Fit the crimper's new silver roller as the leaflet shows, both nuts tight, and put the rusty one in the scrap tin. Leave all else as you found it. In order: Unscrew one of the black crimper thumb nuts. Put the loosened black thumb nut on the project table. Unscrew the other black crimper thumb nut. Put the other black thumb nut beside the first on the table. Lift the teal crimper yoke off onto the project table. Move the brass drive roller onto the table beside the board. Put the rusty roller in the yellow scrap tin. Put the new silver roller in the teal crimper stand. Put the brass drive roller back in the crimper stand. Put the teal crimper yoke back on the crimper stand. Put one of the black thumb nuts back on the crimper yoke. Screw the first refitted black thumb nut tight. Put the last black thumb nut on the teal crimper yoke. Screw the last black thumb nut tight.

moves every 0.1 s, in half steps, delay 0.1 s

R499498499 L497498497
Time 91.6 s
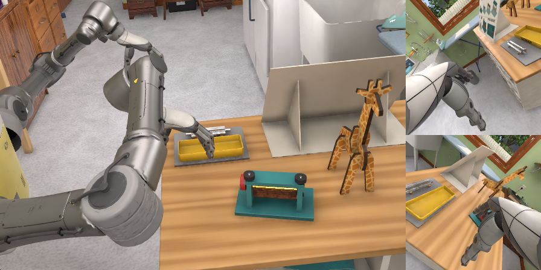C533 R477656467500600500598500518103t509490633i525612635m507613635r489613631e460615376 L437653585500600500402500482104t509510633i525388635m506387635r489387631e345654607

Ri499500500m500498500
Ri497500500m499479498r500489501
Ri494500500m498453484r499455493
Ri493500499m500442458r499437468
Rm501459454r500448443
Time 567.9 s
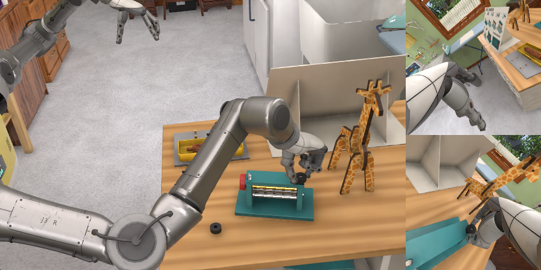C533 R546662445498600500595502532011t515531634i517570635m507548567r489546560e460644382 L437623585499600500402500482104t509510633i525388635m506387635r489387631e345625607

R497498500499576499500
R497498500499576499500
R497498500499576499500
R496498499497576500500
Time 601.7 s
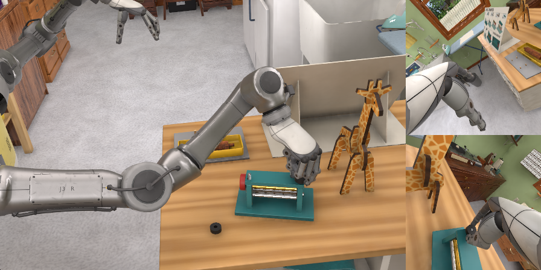C533 R546663444499600501565501424012t515530634i516568635m507548568r489547560e458643420 L437623585500600500402500482104t509510633i525388635m506387635r489387631e345625607

Rt500504499i500497499
R497498497t500499500i500501500
hold
Rt500499500
Rt500499500i500501500
Rt500498500i500502500
Ri500502500
Ri500502500m500500502r500499502
Rt500501500i500502500m500499506r500498505
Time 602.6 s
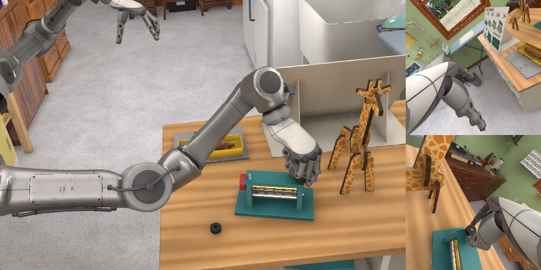C533 R546662444499600501565501424017t515527634i516572635m507548569r489547561e458643420 L437623585500600500402500482104t509510633i525388635m506387635r489387631e345625607

Rt500501500m500498508r500499506
Rm500498505r500499506
Rm500499504r500499505
Rr500498504
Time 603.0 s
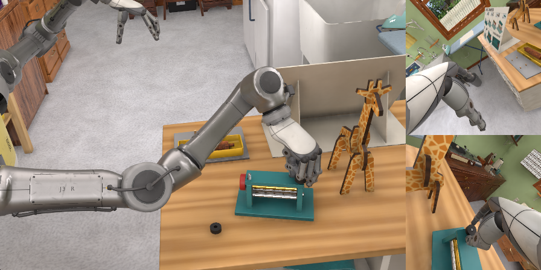C533 R546663444499600501565501424016t515527634i516574635m507546576r489545568e458643420 L437623585500600500402500482104t509510633i525388635m506387635r489387631e345625607

R499498499500496500500m499500502r500499503
R499498499500474500500m499501502
R497498497501450499500
R497498494501440499500m500501502
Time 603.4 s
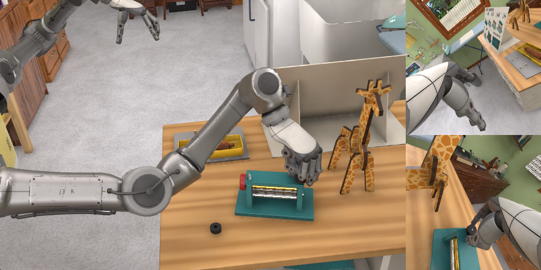C533 R546662444499600501578501437016t515527634i516574635m507546578r489544571e458647416 L437623586500600500402500482104t509510633i525388635m506387635r489387631e345625607

R499498496503438500500m500501502
R499498496503436500500
R497498497501436499500
R497498497501436499500
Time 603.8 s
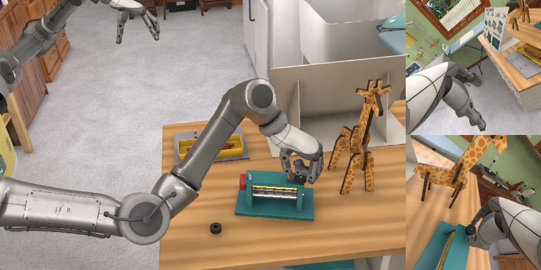C533 R545663444499600500598501478017t515527634i516574635m507547580r489544571e457653405 L437623585500600500402500482104t509510633i525388635m506387635r489387631e345625607

R500498497503436500500
R499498499503440500500
R497498497503462500500
hold
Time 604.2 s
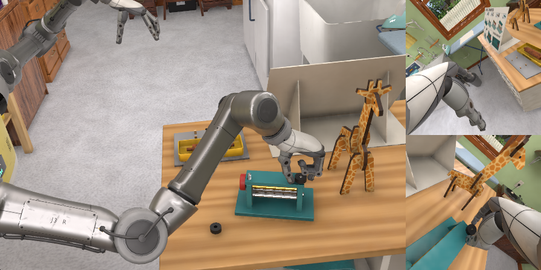C533 R546663444499600500598501518017t515527634i516574635m507547580r489544571e457655397 L437623585500600500402500482104t509510633i525388635m506387635r489387631e345625607

hold
hold
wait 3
R499498499t501503500i500496500
Rt501504500i500495500
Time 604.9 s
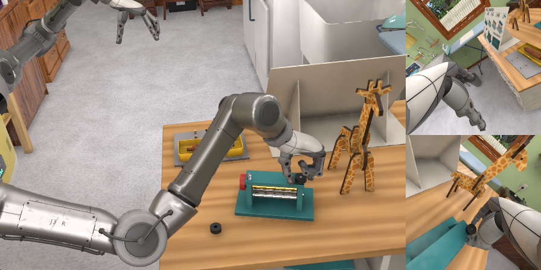C533 R546663444499600501598501518016t515528634i516574635m507547580r489544571e457655397 L437623585500600500402500482104t509510633i525388635m506387635r489387631e345625607

Rt501504500i500495500
Rt500501500
Rt500504499i500494498m500500499
Rt500509498i501489497m500500497r500500497
Rt501514496i502486495m500500496
Rt501513496i502486496r500500497
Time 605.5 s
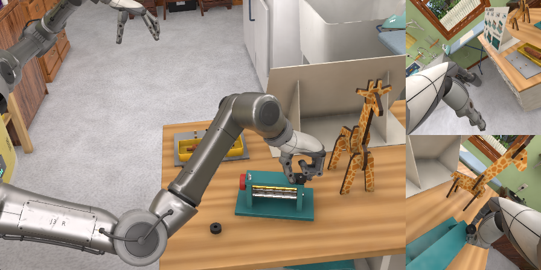C533 R546663444499600501598501518011t515531634i516570635m507547578r489544570e457655397 L437623585500600500402500482104t509510633i525388635m506387635r489387631e345625607

Rt501514496i502486496m500500497r500500497
Rt501513496m500500497r500500497
Rt501513497m500500497r500500497
Rt501513497m500500497r500501497
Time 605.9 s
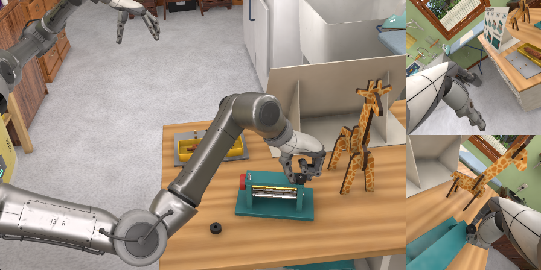C533 R546663444499600501598501518011t515531634i516570635m507547574r489544566e457655397 L437623585500600500402500482104t509510633i525388635m506387635r489387631e345625607

Rt501513497m500500497r500501497
Rt501513496m500500497r500501497
Rt501513496m500500497
Rt501513496m500501497r500501498
